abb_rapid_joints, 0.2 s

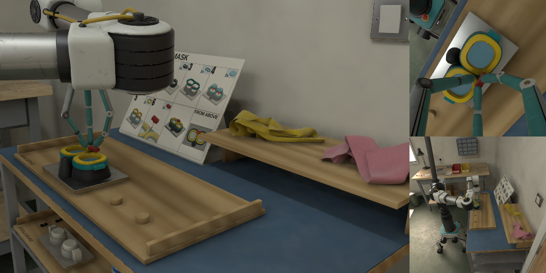R joints 95 33 -79 127 96 -99 89, 470 -29 92, 0 0 -100, 100 9 0, 13, tips 0 -13 200, 11 6 199, -12 7 199. Torso joints 260. Base. Camera 89 -921 380, 60 75 -28, 78 -63 1
MoveAbsJ [95.5,32.6,-78.8,126.8,95.5,-99.4,89.2], vmax, fine, tool0;
g_MoveTo 13.4;
Set_thumb [0.0,-13.1,199.7];
Set_index [11.5,6.2,199.1];
Set_middle [-11.5,6.5,199.1];
Set_torso [259.9];
Set_base [0.0,0.0,0.0];

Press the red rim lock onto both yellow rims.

MoveAbsJ [95.3,32.6,-79.0,126.9,95.3,-99.3,89.3], vmax, fine, tool0;
g_MoveTo 14.0;
Set_thumb [0.0,-13.0,199.4];
Set_index [11.7,6.5,199.2];
Set_middle [-11.8,6.8,199.2];
Set_base [0.1,0.1,0.0];
